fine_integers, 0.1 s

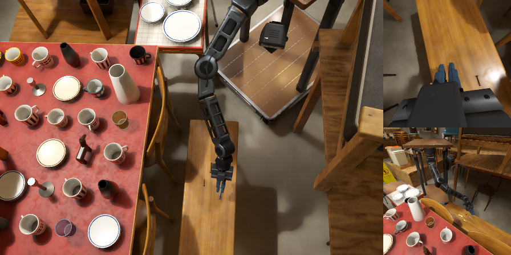R 938 462 522, 49 41 -77, 63 -78 -1, 11. Camera 1200 767 2265, -19 -33 -92, -76 65 -8
93799,46236,52209,-25983,-9093,-9260,1113

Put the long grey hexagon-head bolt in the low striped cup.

93805,46259,52226,-25965,-9078,-9294,3200
